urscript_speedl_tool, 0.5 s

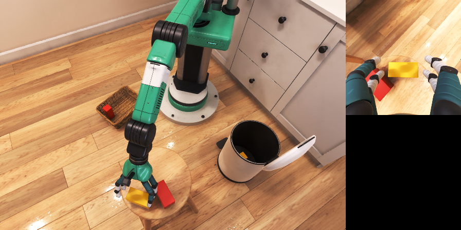R -113 760 157, -11 84 -53, -96 5 29, 95, tips 18 -56 148, 18 55 149, -18 55 149, -18 -55 148. Camera 1300, 2 84 54, 100 -2 0

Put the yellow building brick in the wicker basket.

speedl(in_tool([-0.027, -0.004, 0.075, -0.08, 0.00, 0.00]), a=5)
rq_move(44)
set_thumb([0.000, -0.024, -0.003])
set_index([0.000, 0.033, -0.006])
set_middle([0.000, 0.036, -0.006])
set_ring([0.000, -0.036, -0.006])
